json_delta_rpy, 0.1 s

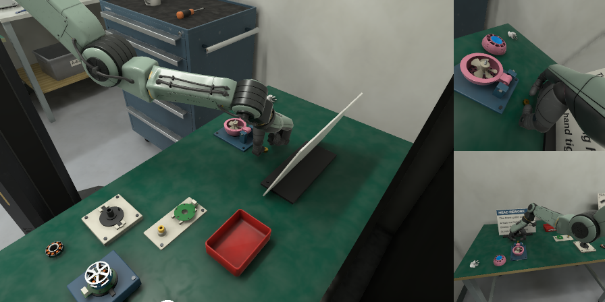R 749 2 11, 0 0 -100, 60 80 0, 15, tips 22 31 128, 23 78 130, 8 52 83, -13 49 74. Base. Camera 711 -661 569, -9 75 -66, 99 13 1

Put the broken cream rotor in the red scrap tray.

{"arm": {"position": {"x": -3.0, "y": 1.6, "z": 14.8}, "rotation": {"roll": 0.0, "pitch": -0.1, "yaw": -1.3}, "grip": 0.11, "middle": {"middle_x": 0.0, "middle_y": 0.5, "middle_z": 1.1}, "ring": {"ring_x": 0.0, "ring_y": 0.1, "ring_z": 1.3}}}
